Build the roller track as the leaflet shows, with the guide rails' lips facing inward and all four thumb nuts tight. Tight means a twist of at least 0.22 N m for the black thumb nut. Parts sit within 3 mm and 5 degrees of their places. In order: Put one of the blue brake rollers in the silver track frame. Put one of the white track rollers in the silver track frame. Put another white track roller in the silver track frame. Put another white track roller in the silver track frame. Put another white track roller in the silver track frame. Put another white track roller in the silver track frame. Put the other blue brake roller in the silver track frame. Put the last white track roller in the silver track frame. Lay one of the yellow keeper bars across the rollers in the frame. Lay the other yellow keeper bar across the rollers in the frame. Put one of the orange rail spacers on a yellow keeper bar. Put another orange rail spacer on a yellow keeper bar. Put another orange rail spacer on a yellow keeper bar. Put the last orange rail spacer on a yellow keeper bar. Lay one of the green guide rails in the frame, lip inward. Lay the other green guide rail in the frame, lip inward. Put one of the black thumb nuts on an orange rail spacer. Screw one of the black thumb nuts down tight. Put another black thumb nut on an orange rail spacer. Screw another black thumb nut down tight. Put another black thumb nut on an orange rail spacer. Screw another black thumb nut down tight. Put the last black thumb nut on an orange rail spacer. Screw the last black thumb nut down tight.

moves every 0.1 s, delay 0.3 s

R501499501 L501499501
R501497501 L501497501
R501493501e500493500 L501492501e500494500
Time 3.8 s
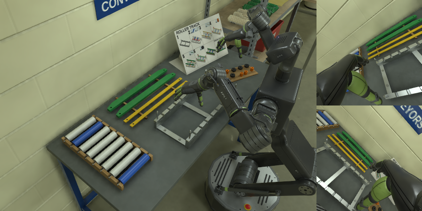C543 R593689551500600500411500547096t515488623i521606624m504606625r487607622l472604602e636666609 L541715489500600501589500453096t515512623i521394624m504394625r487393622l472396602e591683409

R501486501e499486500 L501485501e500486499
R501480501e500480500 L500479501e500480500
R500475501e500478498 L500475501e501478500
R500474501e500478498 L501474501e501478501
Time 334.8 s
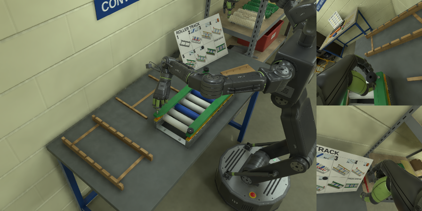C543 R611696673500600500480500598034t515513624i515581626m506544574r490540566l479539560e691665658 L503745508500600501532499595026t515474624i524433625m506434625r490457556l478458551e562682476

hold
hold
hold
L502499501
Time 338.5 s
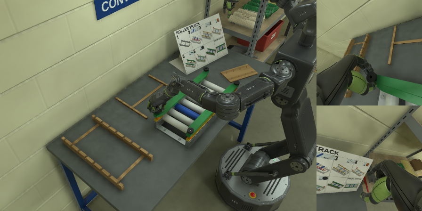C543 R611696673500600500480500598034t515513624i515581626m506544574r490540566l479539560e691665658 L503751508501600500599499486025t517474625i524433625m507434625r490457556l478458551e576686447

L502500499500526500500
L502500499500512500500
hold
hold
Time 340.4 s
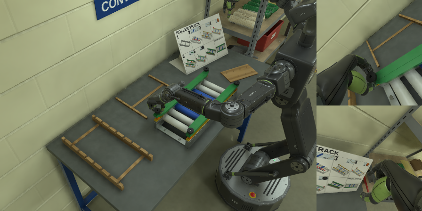C543 R611696673500600500480500598034t515513624i515581626m506544574r490540566l479539560e691665658 L503751508501600500578500438026t516474624i523433625m507433626r490457556l478458551e579692444

Le500511502
Le501515502
Lt498486496i499508498m499508497e501515502
Lt498485496m499509497e501516503
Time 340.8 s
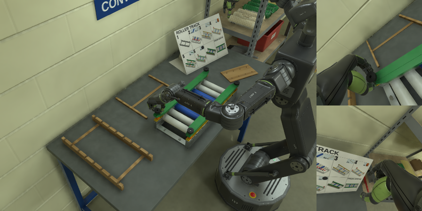C543 R611696673500600500480500598034t515513624i515581626m506544574r490540566l479539560e691665658 L503751508501600500578500438026t515474624i523433625m507433626r490457556l478458551e580695444

Lt498484496i499509498e501519504
Le501520505
Le501524507
Le502528509
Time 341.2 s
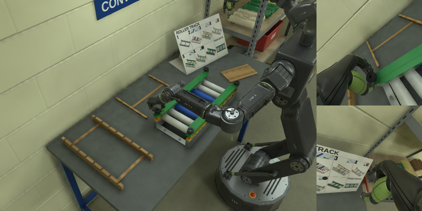C543 R611696673500600500480500598034t515513624i515581626m506544574r490540566l479539560e691665658 L503751508501600500578500438026t515473624i524433625m506433626r490457556l478458551e580702445

Le502530512
Le502531515
Le502532518
Le502528518
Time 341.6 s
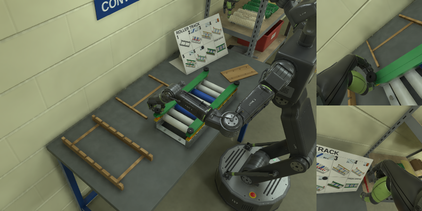C543 R611696673500600500480500598034t515513624i515581626m506544574r490540566l479539560e691665658 L503751508501600501578500438025t515473624i524433625m506433626r490457556l478458551e582712448

hold
hold
hold
Lt499491498i499505499m500506498
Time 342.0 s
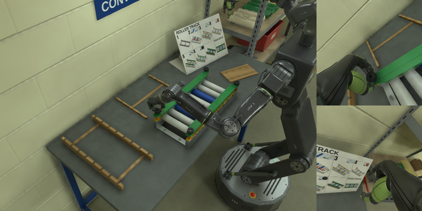C543 R611696673500600500480500598034t515513624i515581626m506544574r490540566l479539560e691665658 L503751508501600500579500438025t515473624i524433625m506433626r490457556l478458551e583723453

Lt500499500i500501500m500501500
Lt500502500i500498500m500498500
Lt500504500i500496500m500496500
Lt500509500i500492500m500492500r500501502l500501501
Lt500518500i500480499m500481499r500502504l500501504
Li499484499m500485499r500503505l501502506
Li499492499m500492499r500501506
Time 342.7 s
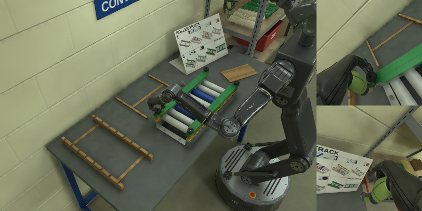C543 R611696673500600500480500598034t515513624i515581626m506544574r490540566l479539560e691665658 L503751507501600500578499438033t515476625i524428626m506429626r490457556l478458551e583723453

Ll500500502
Li500502500r500499503l500500502
L508498501r500500502
L519499503l501501502
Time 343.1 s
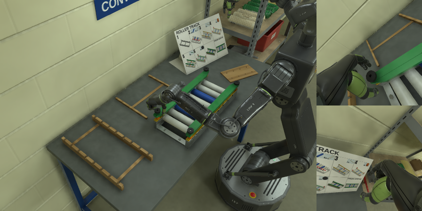C543 R611696673500600500480500598034t515513624i515581626m506544574r490540566l479539560e691665658 L503751508501600500578499438065t515493625i523412625m506413625r490459563l478460557e583723453

L528500502t500499500r500501501
L531499497r500501501l500500501e518506485
L526499490l500500501
L518500483500500500500m500506500
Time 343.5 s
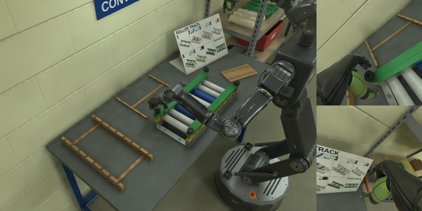C543 R611696673500600500480500598034t515513624i515581626m506544574r490540566l479539560e691665658 L508751509501600500578500438065t515493625i523414625m506413625r490459565l479461559e586723449

L505499476m499508500
L488499470m498507500
L476500472m497504500
L473502485
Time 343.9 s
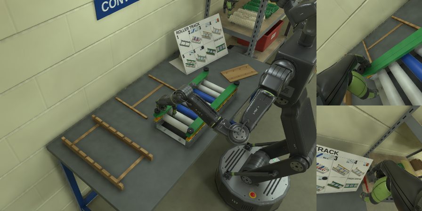C543 R611696673500600500480500598034t515513624i515581626m506544574r490540566l479539560e691665658 L517751505500600501578500437065t515493625i523414625m509411625r490460566l479461560e593725444

L477501501i499496501m500498501
L484501513i500492501m500497500
L497501523i501489501
L514499533i503489500
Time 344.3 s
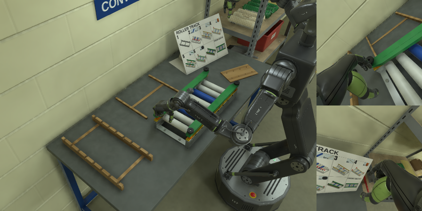C543 R611696672500600500480500598034t515513624i515581626m506544574r490540566l479539560e690665658 L508751496500600501578500438058t515492625i522422625m506416625r490460566l479461560e590722445

L528499533i503491499
L530498517i503502500
L526499499i501504500m502507500
L516499485i501505500m501508500
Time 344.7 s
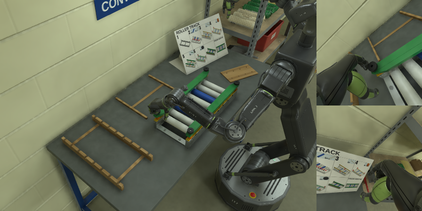C543 R610696673500600500480500598034t515513624i515581626m506544574r490540566l479539560e691665658 L508751505500600500579500439068t515492625i522408625m505410625r490460566l479461560e588723448

L503500476m500509500
L487501469m499508499
L475501471
L473502485m498497500
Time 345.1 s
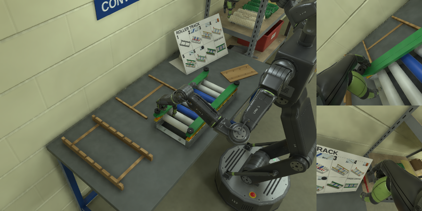C543 R612696673500600500480500598034t515513624i515581626m506544574r490540566l479539560e691665658 L517751505500600500578500438065t515492625i524413625m508412626r490460566l479461560e593724444

L477501501m499496501
L485500514i499492500m500496501
L497500524i500490500
L514499533i502490500
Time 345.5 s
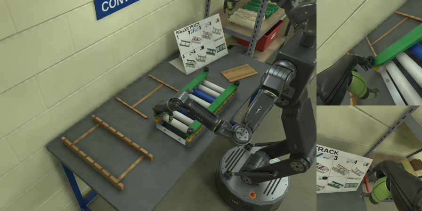C543 R611696673500600500480500598034t515513624i515581626m506544574r490540566l479539560e690665658 L509751495500600501578500438058t515492625i524420625m506418625r490460566l479461560e590721445

L527498532i504493500
L530498516
L526499498i501504500
L517500485m500508499
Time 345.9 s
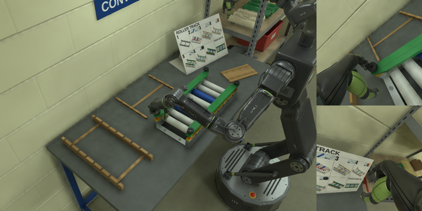C543 R610696673500600500480500598034t515513624i515581626m506544574r490540566l479539560e691665658 L508752505500600500579500439068t515492625i522408625m505410626r490460566l479461560e587722447

L503500476i500504500m499509499
L486500469m498508499
L475500472
L474502487m498498501
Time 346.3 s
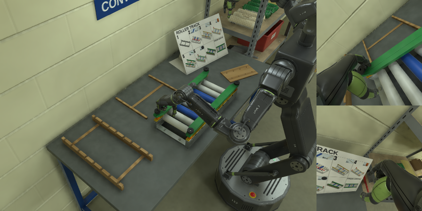C543 R612696673500600500480500598034t515513624i515581626m506544574r490540566l479539560e691665658 L517751503500600501578500437064t515492625i524413625m509415625r490460566l479461560e593723443

L478500502m500497501
L486500514i499492501m500496501
L498500524i500490500m500497500
L515499533i502490500
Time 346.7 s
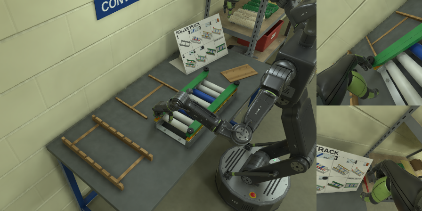C543 R611696672500600500480500598034t515513624i515581626m506544574r490540566l479539560e690665658 L508752496500600501578500438058t515492625i523421625m506417625r490460566l479461560e589720444

L528499532i505493500
L530498516i504503500
L527498499i501504500m502507500
L524497486i500504500m501509500
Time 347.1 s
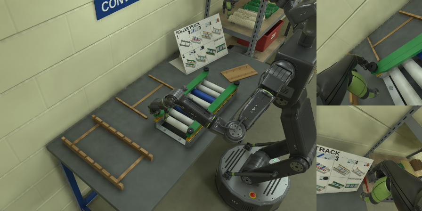C543 R610696673500600500480500598034t515513624i515581626m506544574r490540566l479539560e691665658 L508752505500600500579500439069t515492625i522408625m505409625r490460566l479461560e588722447

L514493485500491499500m500509500
L499487495500471499500i499502500m500503500
L487485504500455499500m500499500
L482490506500449500500i500501500
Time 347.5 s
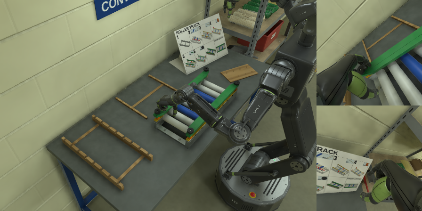C543 R611695673500600500480500598034t515513624i515581626m506544574r490540566l479539560e691665658 L519751504500600500581500442063t515492625i524413625m507415625r490460566l479461560e594723442

L482495506499448501500m500498500
L483498505499448501500
L483497505500448501500
L484498506500450500500
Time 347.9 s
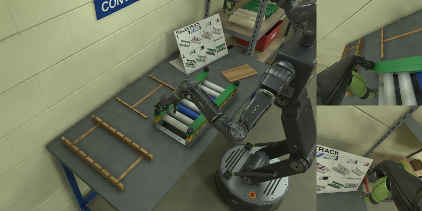C543 R611696673500600500480500598034t515513624i515581626m506544574r490540566l479539560e691665658 L512747505501600501600499509063t515492625i524414625m507414625r490460566l479461560e584723451

L487499507499455500500e475495552
L493500506499468500500e477473522
L497501502500477500500e480461502
L499502498500479500500e483461500
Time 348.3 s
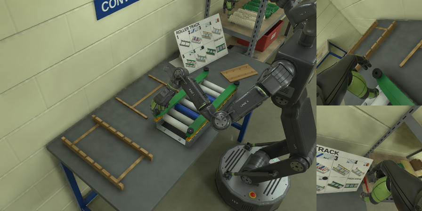C543 R611696673500600500480500598034t515513624i515581626m506544574r490540566l479539560e691665658 L505747508500600501567499574063t515492625i524414625m507414625r490460566l479461560e573726474

L499503498500480500500e486469507
L499504499500483500500e490477509
L500507501500491500500e495489507
L501508501e498496503
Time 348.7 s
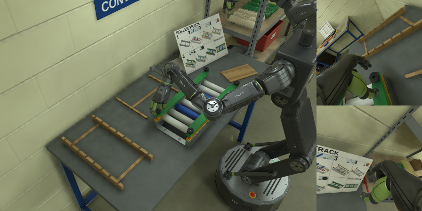C543 R611696673500600500480500598034t515513624i515581626m506544574r490540566l479539560e691665658 L504748508500600500543500590063t515492625i524414625m507414625r490460566l479461560e565710475

Le500500501
hold
hold
hold
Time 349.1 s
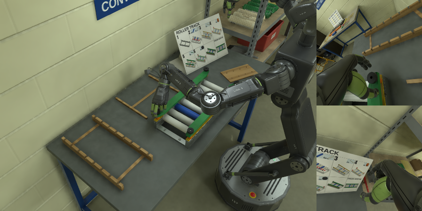C543 R611696673500600500480500598034t515513624i515581626m506544574r490540566l479539560e691665658 L503752508500600500532501595063t515492625i524414625m507414625r490460566l479461560e564707476

Lt500496500i500505500m500505500
hold
Lt500496500i500505500m500505500
Lt500496500i500505500m500505500
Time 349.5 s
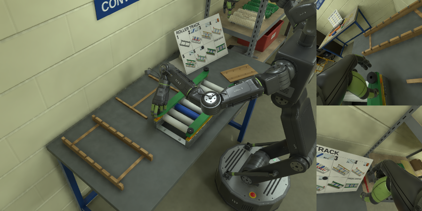C543 R611696673500600500480500598034t515513624i515581626m506544574r490540566l479539560e691665658 L503751508500600500532500595059t515490625i524417625m507416625r490460566l479461560e564707476

Lt500496500i500505500m500505500
Lt500496500i500505500m500505500
Lt500496500i500505500m500505500
Lt500496500i500505500m500505500
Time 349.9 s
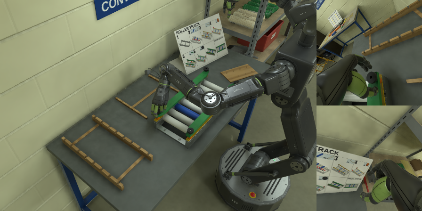C543 R611696673500600500480500598034t515513624i515581626m506544574r490540566l479539560e691665658 L503751508500600500532500595049t515486625i524422625m507422626r490460566l479461560e564707476

Lt500495500i500505500m500505500
Lt500495500i500505500m500505500
Lt500495500i500505500m500506500
Lt500495500i500505500m500506500
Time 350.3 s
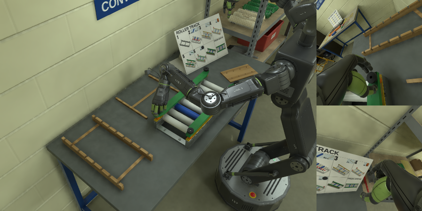C543 R611696673500600500480500598034t515513624i515581626m506544574r490540566l479539560e691665658 L503751508500600500532500595036t515481625i524429625m507429626r490460566l479461560e564707476

Lt500495500i500505500m500506500
Lt500498500i499500500m500500499
Lt500490498i499504499m499505498l500500499
Lt502479494i499509497m499510496r500500497l501500498
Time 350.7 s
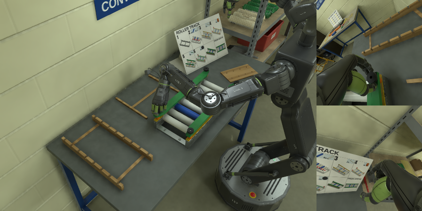C543 R611696673500600500480500598034t515513624i515581626m506544574r490540566l479539560e691665658 L503751508500600500532500595028t515477625i524434626m507434626r490460566l479461560e564707476

Lt503471490i498514495m499515494l501500497
L502499500r500500497
L502499500500506500500t502472490i498514496m499516494r500500497l501500497
L502499500500520500500r500500497
L501499500501535500500r500500497l500500498
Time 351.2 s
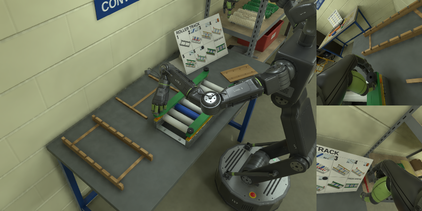C543 R611696673500600500480500598034t515513624i515581626m506544574r490540566l479539560e691665658 L503752508500600500533500594024t515474624i523434625m506434625r490460563l479461557e564707476

L501499500501545500500r500500497l500500498
L501499500500549500500
L502499500500552500500r500499498l500499498
L502499500501552500500
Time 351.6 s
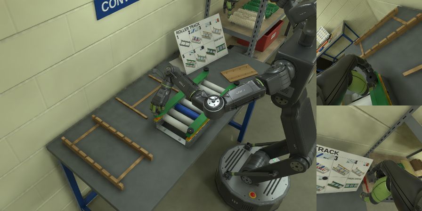C543 R611696673500600500480500598034t515513624i515581626m506544574r490540566l479539560e691665658 L503752508500600500571500570024t517474624i524435625m505435625r490460559l479461554e568705464

L502499501501552500500t498473490i498515495m501514494l500499499
L502499501501550500500t496473490r499499499l500499499
L502499501501545500500
L502498501501535500500
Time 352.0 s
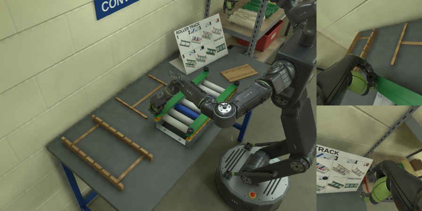C543 R611696673500600500480500598034t515513624i515581626m506544574r490540566l479539560e691665658 L503752508500600500600500491024t519473624i524434625m506435625r490460557l479460552e576697448

L502498501501519500500t494473490r500498499l500499499
hold
Lt491473490
hold
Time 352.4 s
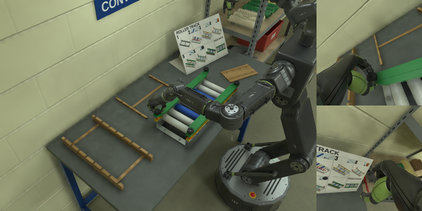C543 R611696673500600500480500598034t515513624i515581626m506544574r490540566l479539560e691665658 L503752508500600500588500453023t521473624i523434625m506436625r490458556l478459551e579694444

L503498501500505500500
L503499501500516500500t490473490
L503499501500526499500
L503499501500530499500t489473490
L503499501500526500500
